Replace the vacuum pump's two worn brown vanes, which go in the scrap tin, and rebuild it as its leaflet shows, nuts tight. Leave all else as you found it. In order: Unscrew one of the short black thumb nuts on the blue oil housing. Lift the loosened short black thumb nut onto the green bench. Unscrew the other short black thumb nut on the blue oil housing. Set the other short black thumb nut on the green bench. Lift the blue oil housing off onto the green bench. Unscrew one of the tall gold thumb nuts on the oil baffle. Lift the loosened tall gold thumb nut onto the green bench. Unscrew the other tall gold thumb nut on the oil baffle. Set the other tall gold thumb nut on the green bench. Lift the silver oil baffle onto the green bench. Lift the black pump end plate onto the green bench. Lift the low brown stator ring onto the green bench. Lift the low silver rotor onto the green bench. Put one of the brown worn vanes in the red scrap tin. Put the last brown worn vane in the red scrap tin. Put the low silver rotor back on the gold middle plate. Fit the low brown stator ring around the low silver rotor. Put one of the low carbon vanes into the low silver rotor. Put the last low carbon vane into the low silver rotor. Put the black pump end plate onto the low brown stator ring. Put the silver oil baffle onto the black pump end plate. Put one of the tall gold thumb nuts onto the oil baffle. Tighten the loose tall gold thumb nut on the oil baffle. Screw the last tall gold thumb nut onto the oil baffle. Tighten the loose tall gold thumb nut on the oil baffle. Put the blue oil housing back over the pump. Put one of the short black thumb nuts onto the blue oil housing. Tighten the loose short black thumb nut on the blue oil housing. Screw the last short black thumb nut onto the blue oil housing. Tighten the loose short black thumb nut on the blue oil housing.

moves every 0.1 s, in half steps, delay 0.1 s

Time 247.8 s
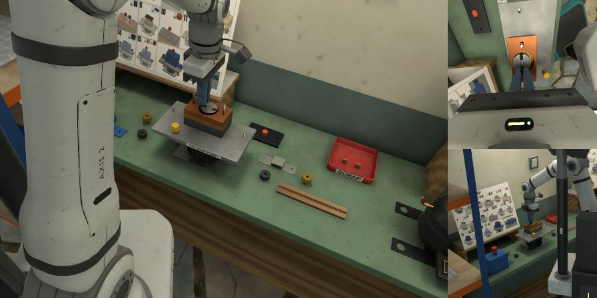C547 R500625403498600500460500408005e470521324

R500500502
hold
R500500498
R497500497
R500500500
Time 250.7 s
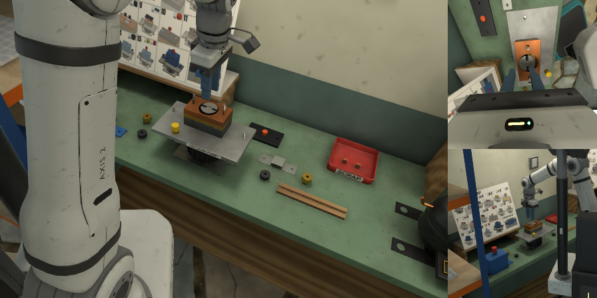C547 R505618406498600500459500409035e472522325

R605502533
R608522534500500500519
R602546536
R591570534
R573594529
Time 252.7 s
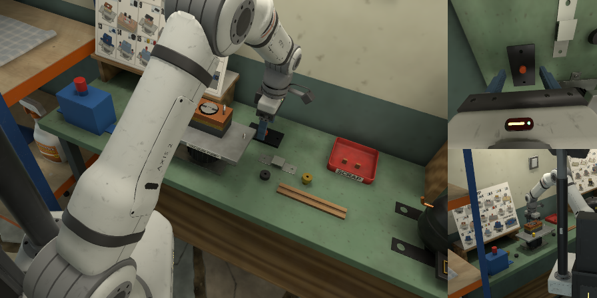C547 R544659419498600500459500409072e499546354

R501528498
R501520498
R500508498
R498504499
hold
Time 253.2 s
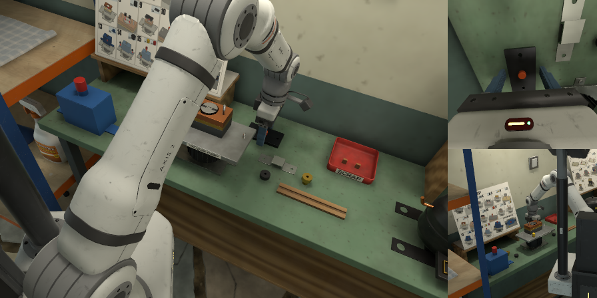C547 R544664419498600500460500408072e500548356

R500500500500500500475
hold
hold
hold
hold
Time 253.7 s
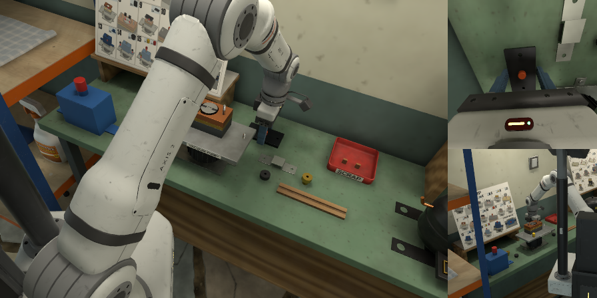C547 R544664419498600500460500408058e500548356

hold
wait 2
R500482500
R498460500
R496434499
R489414497
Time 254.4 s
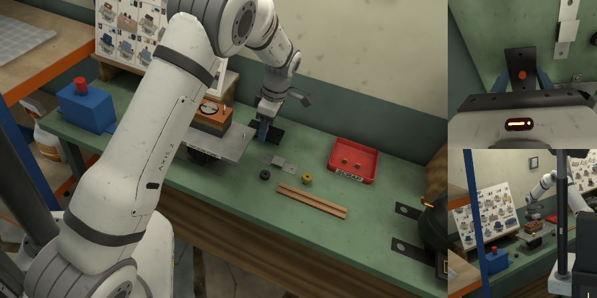C547 R544659419498600500460499408057e500547354

R477394491
R464384487
R449384478
R439390472
R429402464
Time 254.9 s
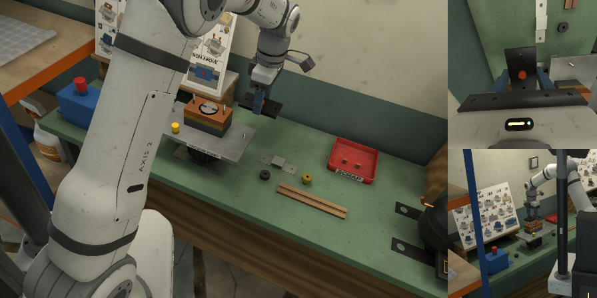C547 R535632415498600500460500408057e490534343

R420414461
R411428459498500500500
R407442460
R414468464
R426492469
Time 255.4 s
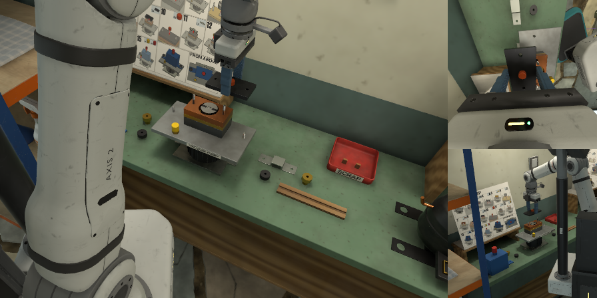C547 R513613405499600500460499408057e475523326

R449512480
R472522489
R488526495
R495522497
R498510499
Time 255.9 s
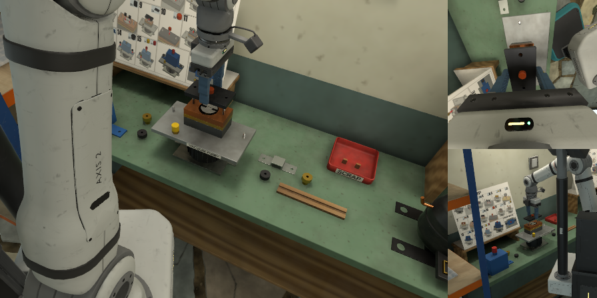C547 R503618401498600499460499408057e470520321

R498502500
hold
hold
hold
R500498498
R500500498
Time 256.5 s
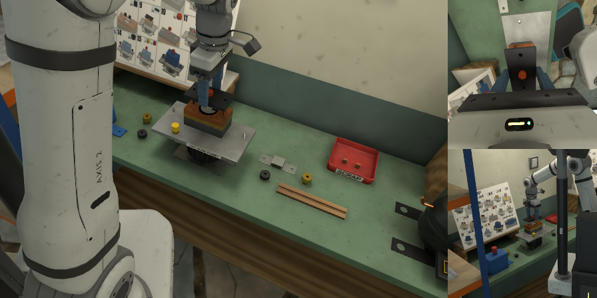C547 R503619401498600500460499408057e470521321

R498502499
R498506499
R498506499
R500506498
R500506498
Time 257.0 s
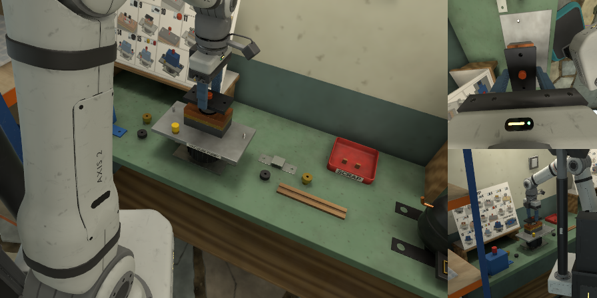C547 R503621401498600500460499408057e470521322

R500506498
R500506498
R500506498
R500504500
R500500502
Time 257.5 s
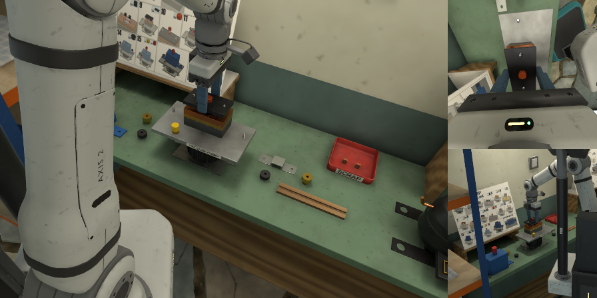C547 R503623401498600500460499408057e471521322

hold
R497500497
R495500495
R499500496
R504500499
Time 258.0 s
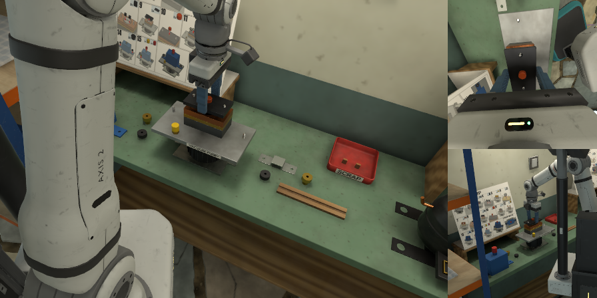C547 R503623401498600500460500408057e471521322

R502500500
R497500503
R492500502
R496498499
R499496494
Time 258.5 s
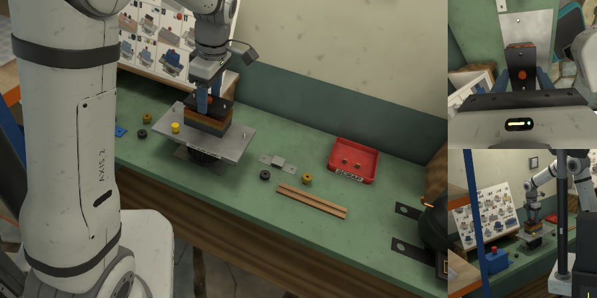C547 R503624401499600499460499408057e471521323

R503496495
R504498499
R503498503
R502498508
R500500502
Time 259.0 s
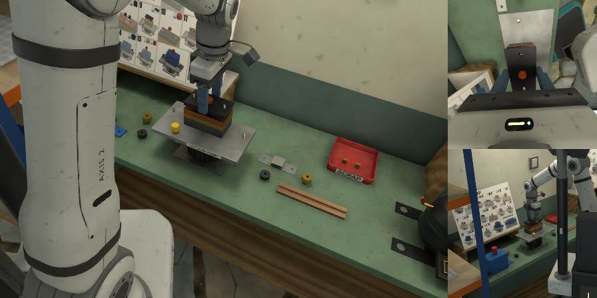C547 R503624401498600499460498408057e471521323

R500502500
R500506498
R498506499
R498506499
R498504500
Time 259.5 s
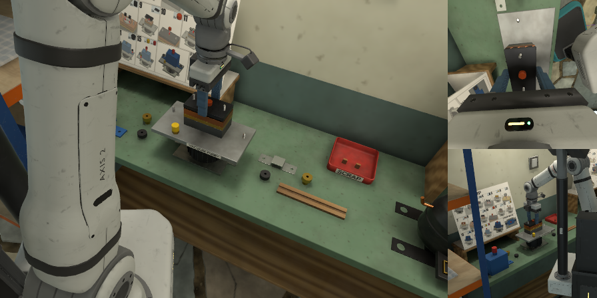C547 R503626401498600500460499408057e471521324

R500502500
hold
hold
R500504498500500500514
R500504498500500500511
hold
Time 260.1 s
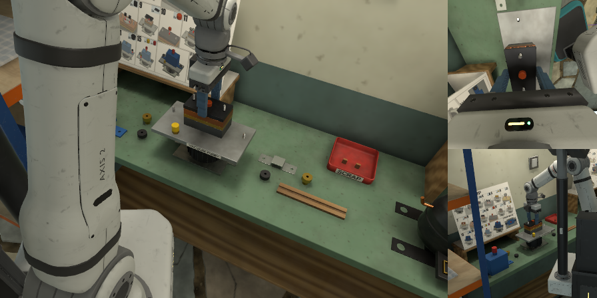C547 R503626401498600500460500408061e471521324

hold
hold
hold
R500482500
R502464501500500500497
R512454499500500500507
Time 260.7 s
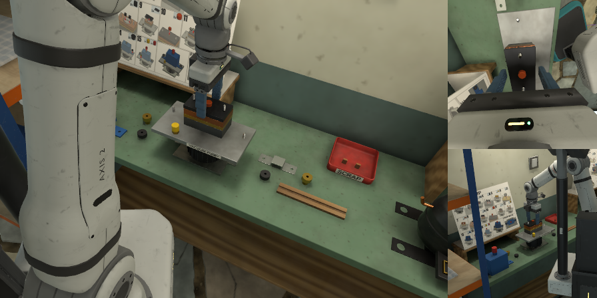C547 R503625401498600500460499408068e471521323

R528456495500500500490
R554468492
R580484490500502500487
R600508487
R609530482498500500494
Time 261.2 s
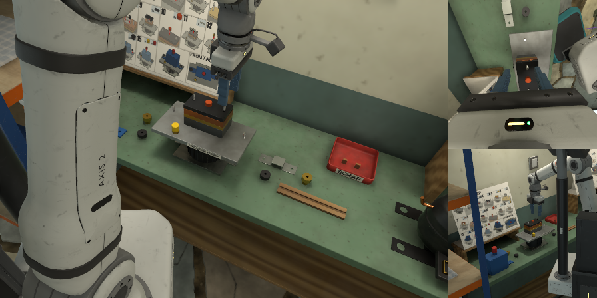C547 R516617399498600500459500409052e473521321

R607546483
R601558484500500498500
R589578484
R577594485
R561604487
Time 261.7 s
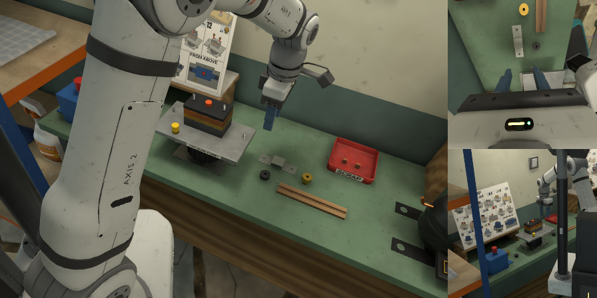C547 R542632394498600500459499409046e487527329

R544604487501500498503
R525592492
R508574498500500500495
R500548502
R500526502
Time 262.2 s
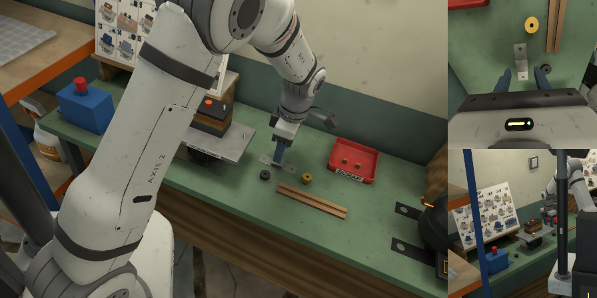C547 R551656392498600499459499409045e500535338

R500512500
hold
R500502500
hold
hold
R500514500
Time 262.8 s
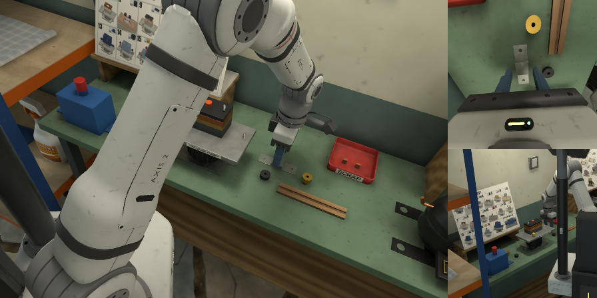C547 R551658393498600500459499409044e501537340

R498528500
R500530500
R500520500
R500510500
R500504500
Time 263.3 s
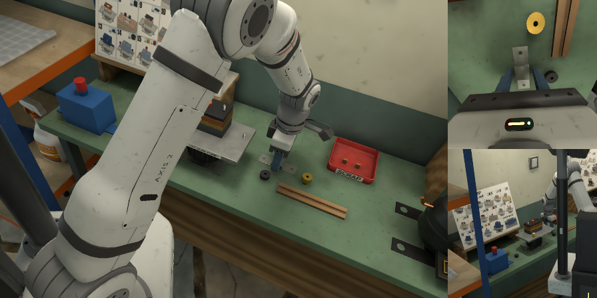C547 R551664393498600500459499409044e503539342

hold
R500500500500500500478
hold
hold
hold
hold
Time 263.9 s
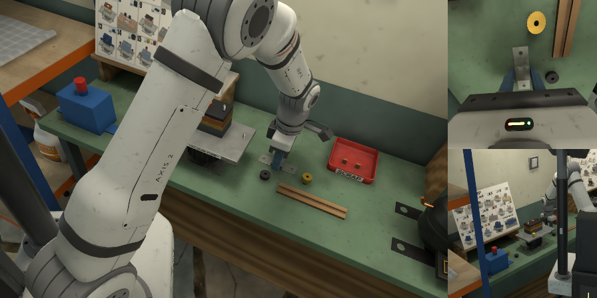C547 R551664393498600500459499409030e503540342

hold
hold
R500500498501500498491
hold
R500500500500500500500
hold
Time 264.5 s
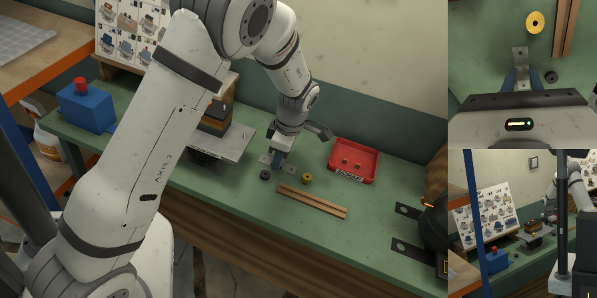C547 R551664392499600500459500409029e503539342

hold
hold
R500482498
R500462498
R501440498
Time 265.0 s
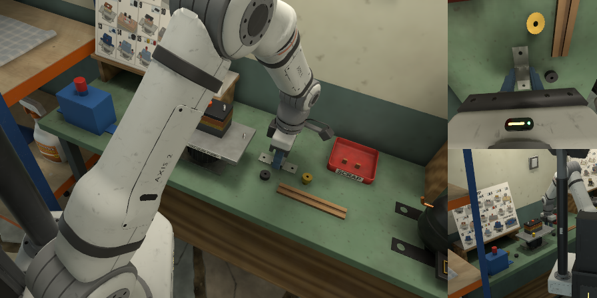C547 R551662393498600500459499409029e503539341

R502424500
R494404501
R480390503
R462386504
R446392506
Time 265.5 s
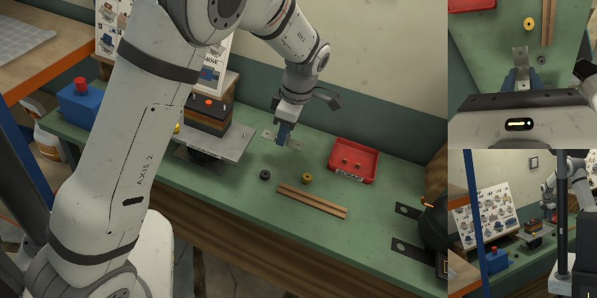C547 R548638393499600500459500409029e494531333

R426402511
R411414515
R399432518
R392450521
R392466521
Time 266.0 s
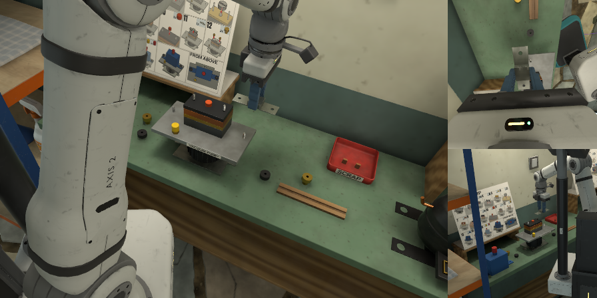C547 R526616396499600500459500409029e479522323

R399476518
R415492514
R431508512
R457524509
R479532505
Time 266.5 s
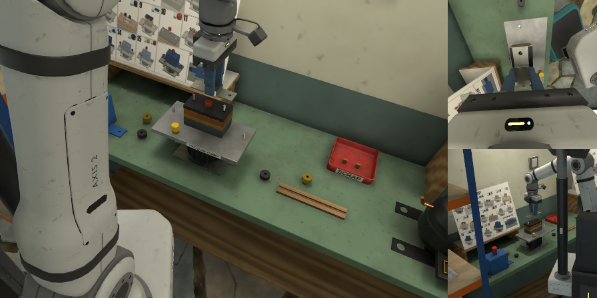C547 R504613400499600500459500409029e470520318

R492528502
R499520502
R500510500
R502504500
hold
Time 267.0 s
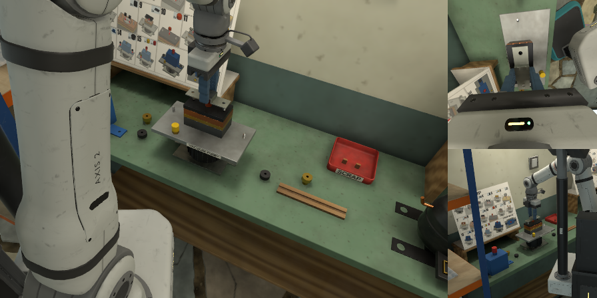C547 R502619401498600500459499409029e470520320

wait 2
R500500500
R502504501
R503506503
R502506501
R502508500
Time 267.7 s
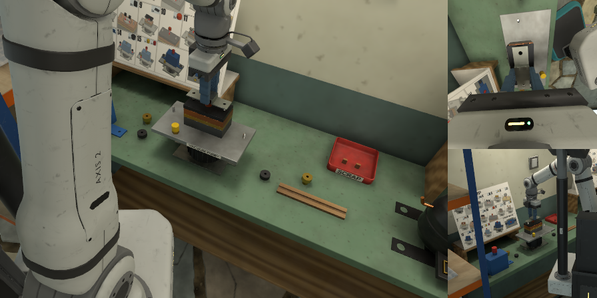C547 R503620401498600500459499409029e470520321

R501510498
R502510500
R500508500
R500508500
R500508500
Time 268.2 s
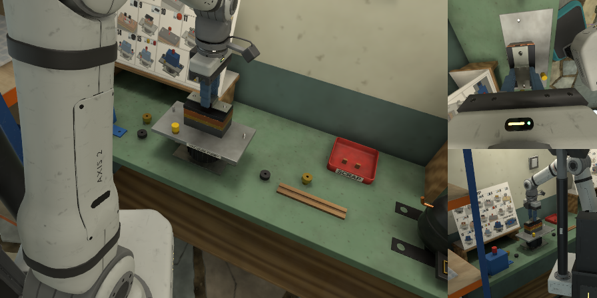C547 R503622401498600500459500409029e471521322

R499506502
R499504504
hold
R498502499
R497502497
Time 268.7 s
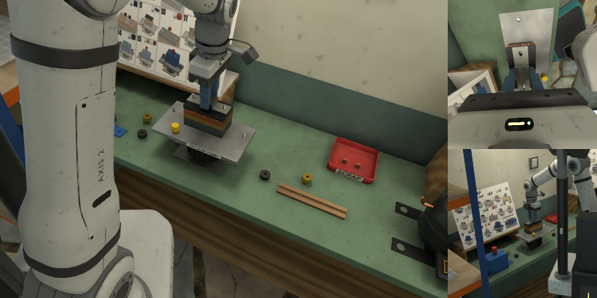C547 R503623401498600500460499409029e471521323

R501502498
R507500502
R503500503
R497500505
R495500503
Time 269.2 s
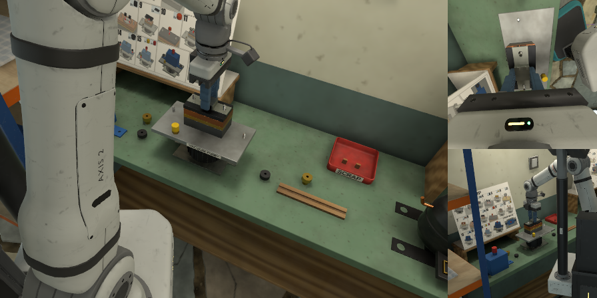C547 R503624401498600500460499409029e471521323

R500500498
R502500493
R503500495
R502500501
R504500507
